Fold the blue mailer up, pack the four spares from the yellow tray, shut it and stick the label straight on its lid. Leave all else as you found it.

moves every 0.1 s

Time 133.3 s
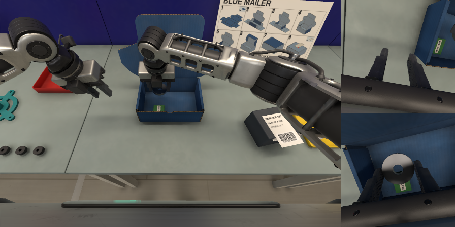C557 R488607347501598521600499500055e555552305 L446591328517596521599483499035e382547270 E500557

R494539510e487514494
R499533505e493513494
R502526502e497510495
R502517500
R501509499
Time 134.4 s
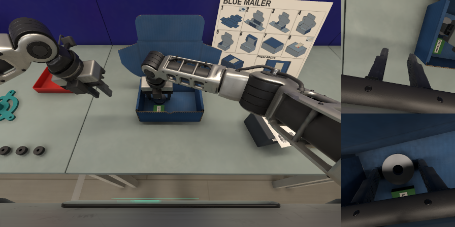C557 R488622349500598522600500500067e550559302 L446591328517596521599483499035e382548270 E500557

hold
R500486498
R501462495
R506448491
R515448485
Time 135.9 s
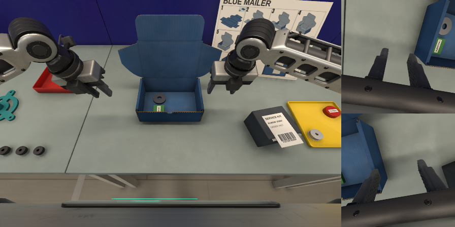C557 R545595335501597523600500498067e607547285 L446591328517596521599483499035e382548270 E500557

R561503497499512500500
R561502498500514500500
R561503497500514499500
R561503497500514499500
R561505497500515500500
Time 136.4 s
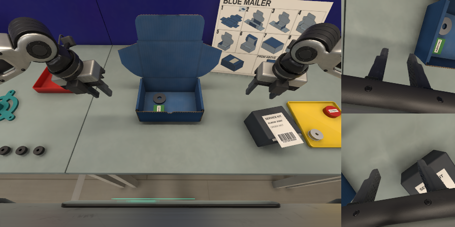C557 R579596333506597521596500473067e622540266 L446591328517596521599483499035e382548270 E500557

R562505499500515500500
R562505499500514500500
R560503500500514500500
R559502500500514499500
R559503499500514499500
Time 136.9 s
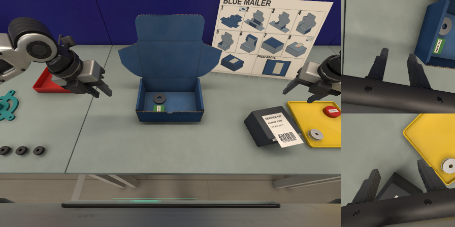C557 R613599333512598519585500448067e627535254 L446591328517596521599483499035e382548270 E500557

R560504498500515500500
R561503498500515500500
R560502498500514499500
R560501499500514499500e498501506
R556508500500513500500e496503513
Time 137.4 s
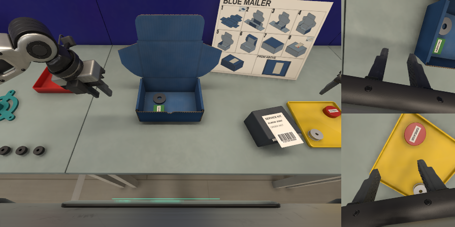C557 R647600332517598514567499426067e627535253 L446591328517596521599483499035e382548270 E500557

R550520499500512500500
R535526499500509499500
R515527498
R502519499
R499508500
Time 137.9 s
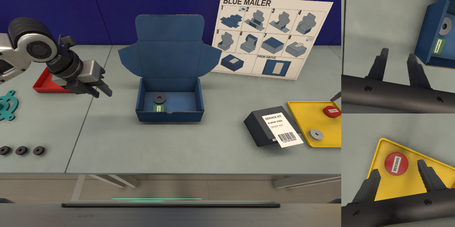C557 R662612331518598512557499418067e624540260 L446591328517596521599483499035e382548270 E500557

R499502501
hold
hold
R500509502501500499500
R500517504
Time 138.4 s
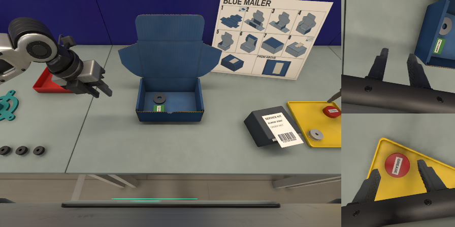C557 R662615332519597513557499418067e624540261 L446591328517596521599483499035e382548270 E500557

R499520503501500499500
R499517502
R500512500
R499508500
R500504501
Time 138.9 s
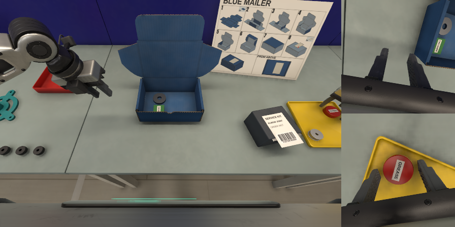C557 R662622332520597514557500418067e622544263 L446591328517596521599483499035e382548270 E500557

hold
hold
hold
R500500500500500500460
R500500500500500500460
R500500499500500500460
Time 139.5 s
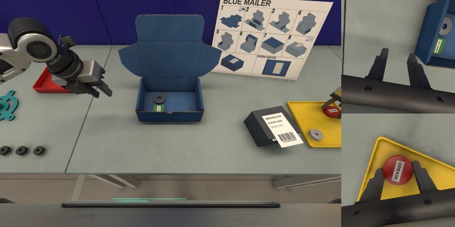C557 R662622332520597514557500418050e622545263 L446591328517596521599483499035e382548270 E500557

R500500500500500500490
R500500500500500500490
R500500500500500500490
R498486500
R496463500500499500500
R483455500500496500500
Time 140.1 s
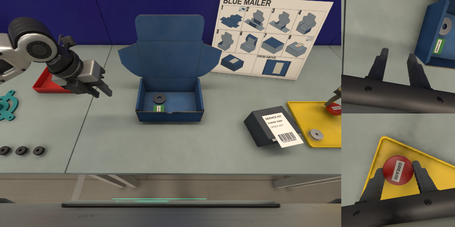C557 R661615332520597514558500419050e624541260 L445591328517596521599483499035e381548270 E500557

R463467500500491501500
R448481501500487500500
R442490501499486500500
R440494501499486501500
R440494502500486501500
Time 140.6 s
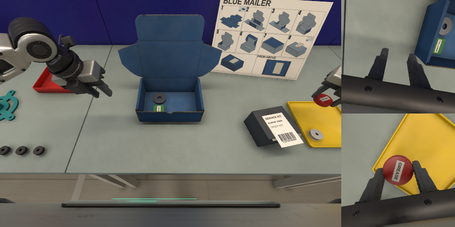C557 R634603333517597518575499433050e627535252 L446591328517596521599483499035e382548270 E500557

R440494502500486501500
R440495501499486501500e498501508
R441494501500486500500
R441493501500486500500
R440493500500486501500
